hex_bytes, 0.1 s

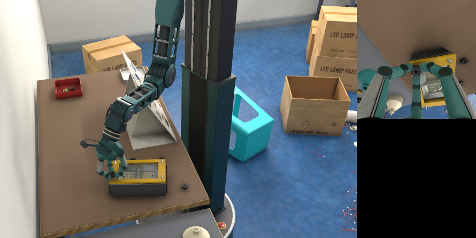R -233 1011 1075, 0 100 0, 64 0 77, 18, tips 0 -19 152, 14 8 152, -15 8 152. Base. Camera 1117, 0 58 81, 100 0 0

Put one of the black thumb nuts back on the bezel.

8068057FF800800800FA3800800800800800800800800800800800800
